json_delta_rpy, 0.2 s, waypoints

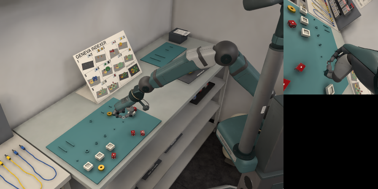R 302 615 74, 17 -2 -99, 16 99 0, 6, tips 18 32 107, 18 60 108, 7 44 64. Base. Camera -690 740 960, 78 -17 -60, -22 -98 -1

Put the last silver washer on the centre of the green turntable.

{"arm": {"position": {"x": 69.1, "y": -80.0, "z": 1.5}, "rotation": {"roll": -0.5, "pitch": 0.1, "yaw": -4.5}, "grip": 0.00, "thumb": {"thumb_x": -0.3, "thumb_y": 2.7, "thumb_z": -1.2}, "index": {"index_x": 0.7, "index_y": -4.3, "index_z": -2.1}, "middle": {"middle_x": 0.0, "middle_y": 0.0, "middle_z": -0.1}}}
